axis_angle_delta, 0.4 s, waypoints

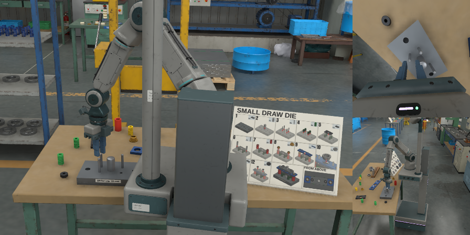R 241 417 117, 0 0 -100, 91 -41 0, 22. Base. Camera -1068 -55 809, 92 13 -37, 15 -99 3

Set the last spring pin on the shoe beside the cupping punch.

position: 4.5 -5.9 3.1; rotation: 0.00 -0.01 -1.00 9.6; gripper: 2.6
base: 0.0 0.0 0.0
